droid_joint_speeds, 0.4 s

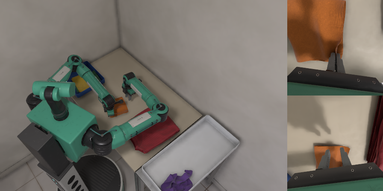R joints 81 24 -90 92 -91 87 86, 577 -52 91, -11 4 -99, -31 -95 0, 30. L joints 87 13 -112 115 -106 77 -120, 416 -1 19, 9 9 -99, -71 -69 -12, 3. Torso joints 640. Base. Camera -300 -748 1543, 52 33 -79, 53 -85 0

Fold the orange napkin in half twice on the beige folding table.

[0.00, 0.00, 0.00, 0.00, 0.00, 0.00, 0.00, 0.73, -0.01, 0.18, 0.10, 0.03, 0.14, -0.13, -0.17, 1.00, 0.000, 0.000, 0.000, 0.000]
